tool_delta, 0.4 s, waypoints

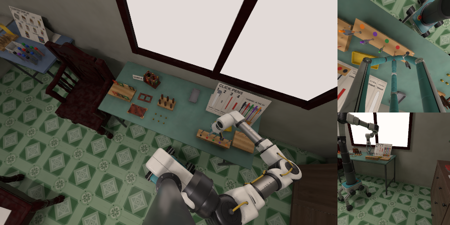R 333 1128 265, 0 100 0, -93 0 37, 1, tips 0 -5 199, 6 4 199, -6 5 199. Base. Head 39 69. Camera 2039, 0 93 36, 100 0 0

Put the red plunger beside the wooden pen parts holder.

R499503490500500500499t500509497i488491495m512490495 B500500500
